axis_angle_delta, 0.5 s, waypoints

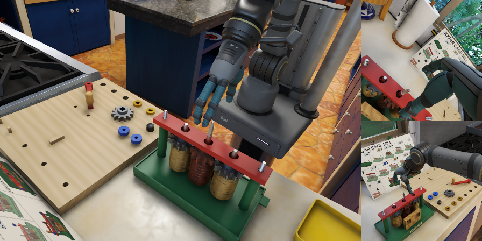R 514 95 228, 0 0 -100, 99 11 0, 81, tips 13 -11 103, 17 89 104, 3 89 105. Base. Camera 846 267 471, -63 -48 -61, -67 74 11

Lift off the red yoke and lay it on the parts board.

position: 0.0 -0.1 -5.4; gripper: 5.9; thumb: 0.0 1.6 0.1; index: 0.1 -1.5 0.1; middle: 0.0 -1.2 0.0
base: 0.0 0.0 0.0
